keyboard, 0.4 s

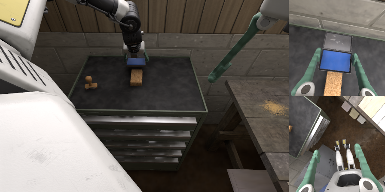R 183 187 174, 0 100 0, 69 0 -72, 124. L -47 506 751, 2 84 55, 100 0 -2, 109. Camera 579, 0 74 67, 100 0 0

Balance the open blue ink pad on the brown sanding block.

L> d2 r5 s78 x10
